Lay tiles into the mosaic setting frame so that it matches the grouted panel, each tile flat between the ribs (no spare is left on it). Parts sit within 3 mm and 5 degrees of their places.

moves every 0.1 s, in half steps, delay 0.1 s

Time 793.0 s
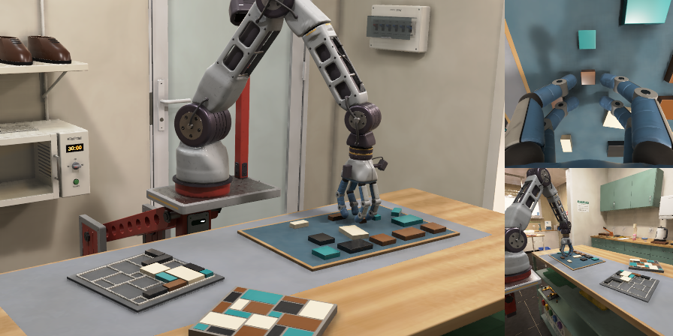C513 R569633689500600500557500418031t518476647i518523647m482523647r482477647e518497717

hold
hold
hold
Rt500504500i500497500m500497500r500504500
Rt500505500i500495500m500495500r500505500
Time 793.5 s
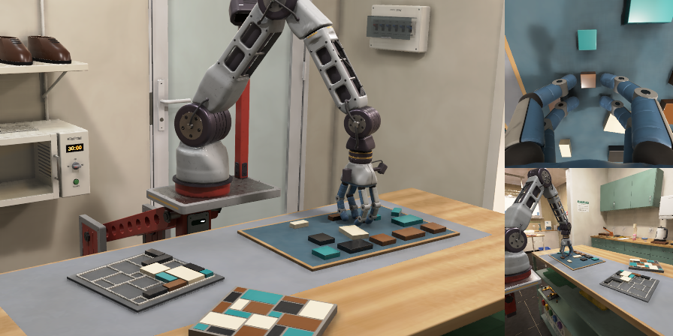C513 R569634689500600500557500418031t518476647i518523647m482523647r482477647e518497717

Rt500505500r500505500
Rt500505500i500495500m500495500r500505500
Rt500502499i500498499m500498499r500503499
Rt500505498i500492497m500492497r500508497
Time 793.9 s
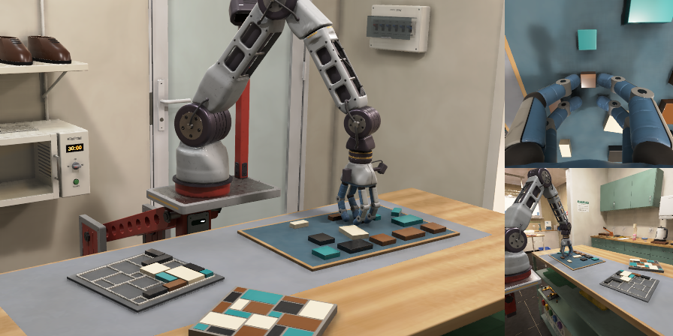C513 R569634689500600500557500418020t518482647i518518647m482518647r482483647e518497717

Rt500508497i500488496m500488496r500512496
Rt500509497i500487496m500488496r500512496
hold
Rt500509497i500488496
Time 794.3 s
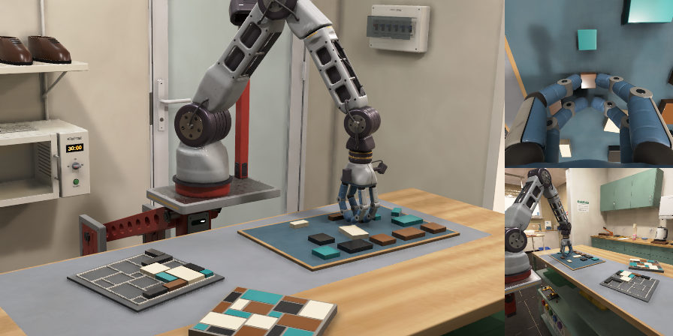C513 R569634689500600500557500418017t518484646i518516646m482508643r482492643e518497717

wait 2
R500492500
R500480500
R499466501
R496456498
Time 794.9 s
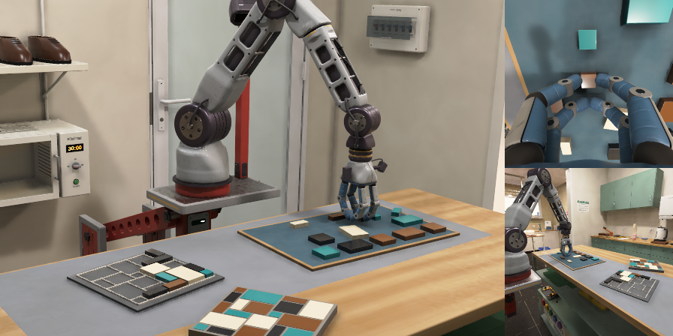C513 R569631689500600500557500418016t518484646i518516646m482507643r482494643e516495718

R485452487
R471454469
R452472449500498500500
R436490431500496500500
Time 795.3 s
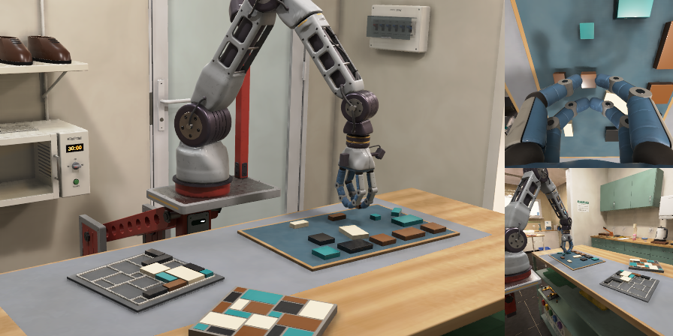C513 R564622685500600500557500418016t518484646i518516646m482507643r482494643e507491719

R429500424
R429500424499496501500
R430500426499496501500
R430500426499496501500
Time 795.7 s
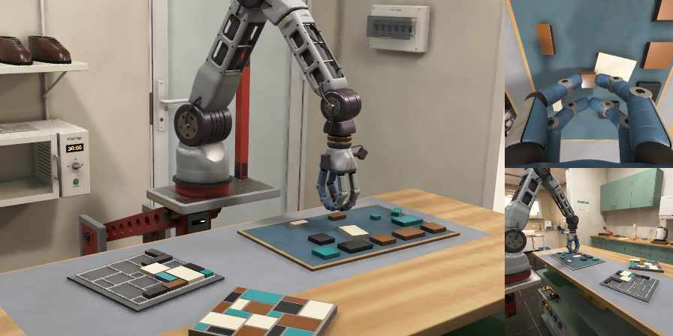C513 R550621669500600500560500420016t518484646i518516646m482507643r482494643e500490712

R430500426499496501500
R432498424499496501500
R430498423500496500500
R429500424500496500500
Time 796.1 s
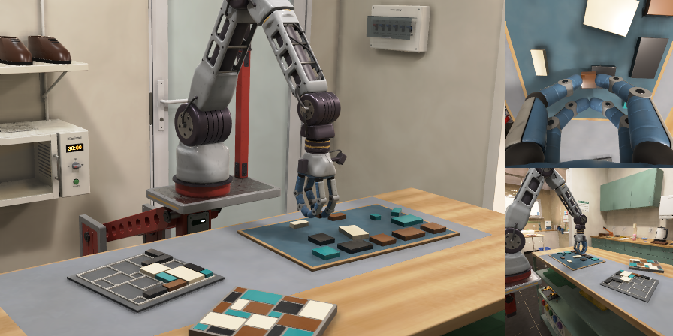C513 R537621655500600500562500421016t518484646i518516646m482507643r482494643e496491707

R427500423499496501500
R429500424499496501500
R429500424
R429500424499496501500
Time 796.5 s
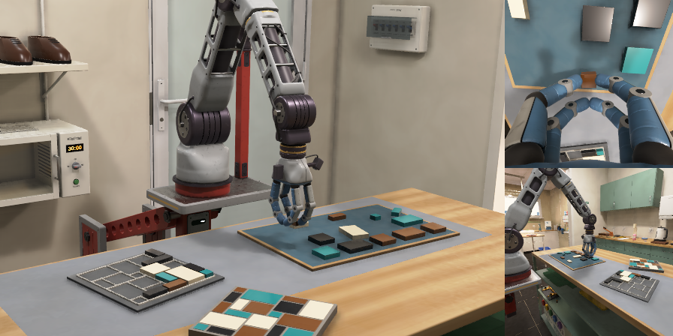C513 R521621639501600500564500423016t518484646i518516646m482507643r482494643e490493698

R427500423499496501500
R427502426500496500500
R430500426500496500500
R432500424499496501500
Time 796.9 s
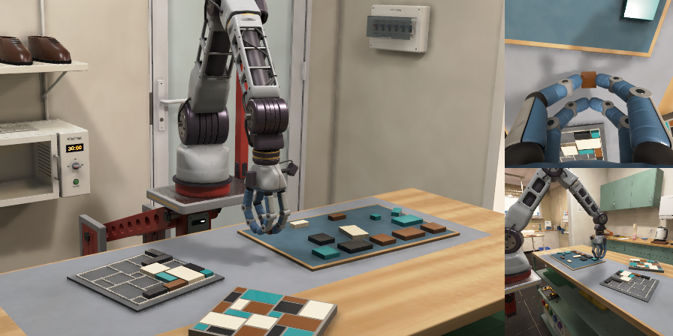C513 R504621620501600501566500425016t518484646i518516646m482507643r482494643e482498687

R430500423499496501500
R429500424
R429500424499496501500
R430500426499496501500
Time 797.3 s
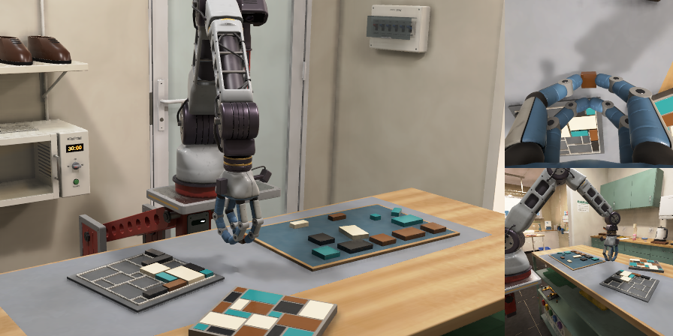C513 R489621604500600501568500427016t518484646i518516646m482507643r482494643e475504678

R427500426500496500500
R427498426500496500500
R429498424499496501500
R432498424499496501500
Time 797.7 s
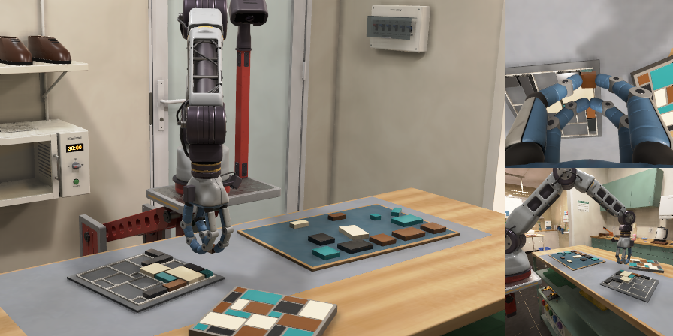C513 R474621588500600501571500429016t518484646i518516646m482507643r482494643e468512668

R430498423
R430498423499496501500
R429500424
R430502428500496500500
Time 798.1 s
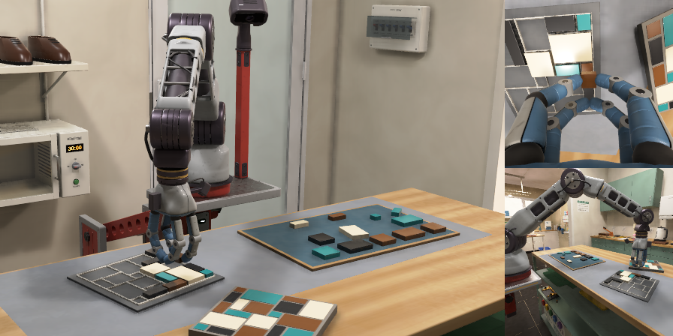C513 R459620571500600501573500431016t518484646i518516646m482507643r482494643e461525658

R437506436
R449514446499498501500
R470528465497498500500
R485538484
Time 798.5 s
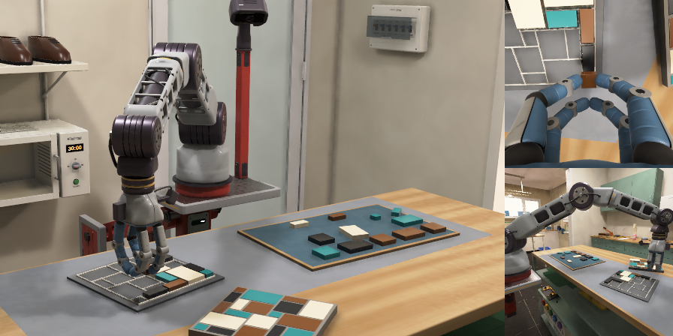C513 R447623559500600501574501433016t518484646i518516646m482507643r482494643e455540650

R496532496
R499524499t500507497i500489496m500498499r500502499
R500518500
R500516500
